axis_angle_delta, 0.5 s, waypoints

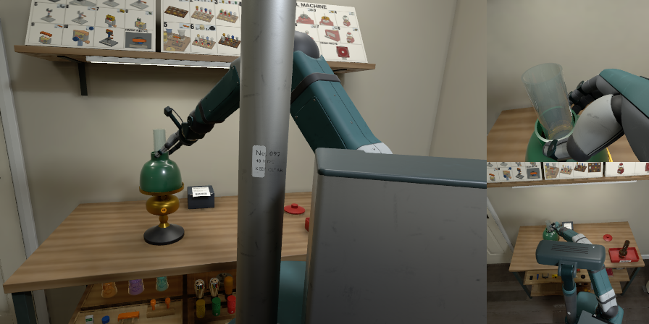R 492 600 311, -8 76 -64, 99 10 -1, 51, tips 16 13 125, 21 80 126, 4 78 125. Camera -349 129 504, 95 21 -23, 22 -97 2

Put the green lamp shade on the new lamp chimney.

position: 0.0 0.1 0.0; rotation: -0.29 0.92 -0.26 0.2; gripper: 9.3; thumb: 0.0 -2.3 -0.1; index: 0.0 2.3 -0.1; middle: 0.0 2.5 0.0
